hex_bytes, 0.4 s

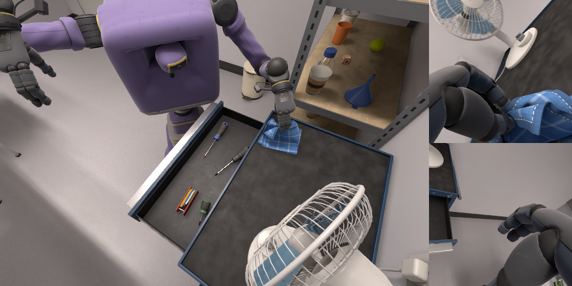R -422 295 380, 0 100 0, 22 0 -97, 83, tips 17 -11 104, 26 92 107, 7 92 107. L 214 571 449, 24 90 -35, 3 36 93, 0, tips 17 -32 106, 26 -46 108, 7 -46 108. Camera 772, -5 83 56, 100 6 0

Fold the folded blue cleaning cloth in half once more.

7FF7FF8008008008010008008008008008008008008008008E15878BE80085B8E3FF3800800800800800800800800800
